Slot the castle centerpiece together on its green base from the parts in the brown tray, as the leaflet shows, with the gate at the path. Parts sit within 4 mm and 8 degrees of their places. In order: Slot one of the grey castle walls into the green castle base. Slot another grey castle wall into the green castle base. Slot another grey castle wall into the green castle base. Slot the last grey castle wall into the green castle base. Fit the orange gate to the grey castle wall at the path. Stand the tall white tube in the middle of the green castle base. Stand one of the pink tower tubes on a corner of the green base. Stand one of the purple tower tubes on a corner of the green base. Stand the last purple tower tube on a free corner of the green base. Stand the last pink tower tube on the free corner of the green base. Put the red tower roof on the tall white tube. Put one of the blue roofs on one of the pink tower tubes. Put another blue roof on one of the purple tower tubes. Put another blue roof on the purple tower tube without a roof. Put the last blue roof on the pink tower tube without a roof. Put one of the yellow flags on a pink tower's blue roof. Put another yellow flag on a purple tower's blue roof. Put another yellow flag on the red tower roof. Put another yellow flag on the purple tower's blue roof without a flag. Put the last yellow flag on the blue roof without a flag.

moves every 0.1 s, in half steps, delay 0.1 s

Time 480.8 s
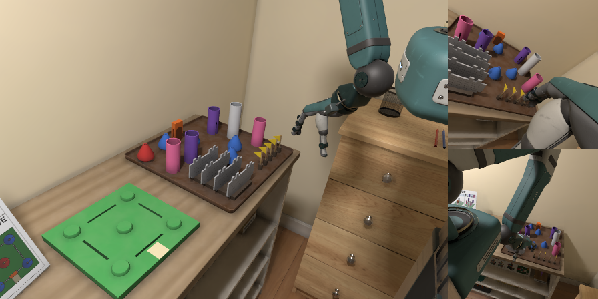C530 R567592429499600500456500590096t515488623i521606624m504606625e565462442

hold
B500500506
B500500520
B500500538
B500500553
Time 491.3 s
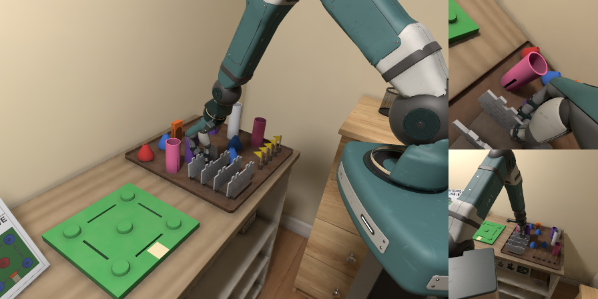C530 R497622446524597494419523553001t515538625i521554626m504554625e541487408

R500480500i499496499m500498499
R500472500m500497499
R500468500
R500478500
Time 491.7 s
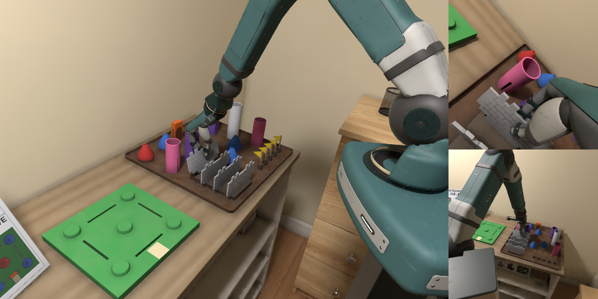C530 R497617446524597494419523553000t515540624i521555626m504555625e543484406

hold
R500500500
hold
R498496495500498500500
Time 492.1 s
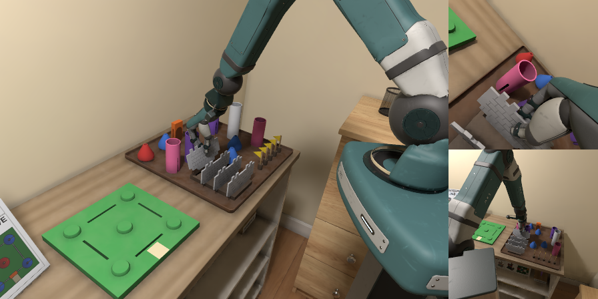C530 R497615446524597494419523553000t515539624i521555626m504555625e544483405

R485482474500488496500
R466470448500474491500
R450474424499460488500
R441486407500452487500
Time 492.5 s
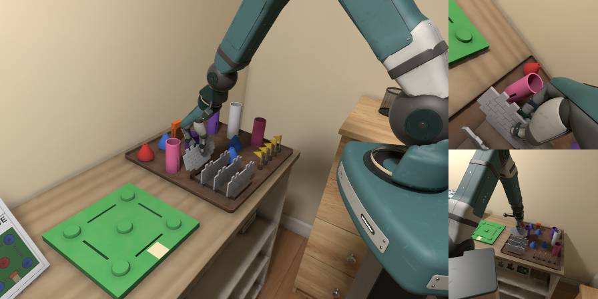C530 R491611437529596499412527539000t515539624i521555626m504555625e543480399

R432498394500446484500
R428504384500442484500
R424506378501440485500
R425508376501440485500
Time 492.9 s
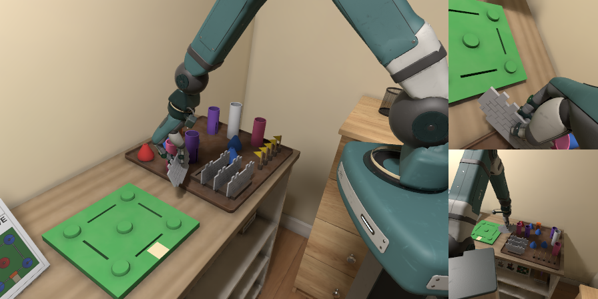C530 R477611415537592513407538502000t515539624i521555626m504555625e534482389

R426508375501440485500t500506499i500495498
R426510375501440485500
R427512377503442486500
R429514378503444486500
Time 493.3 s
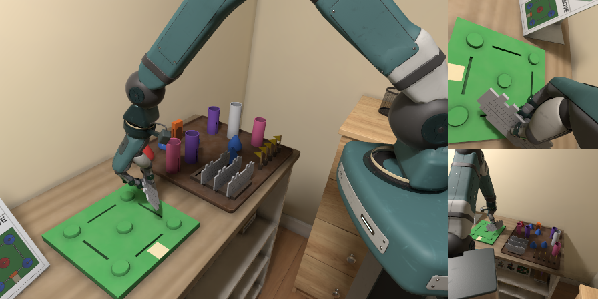C530 R462613391538587531420548464000t515539625i521554626m504555625e524489377

R431516379503446486500
R433518383502446488500
R437518392502452488500
R446520406501458489500
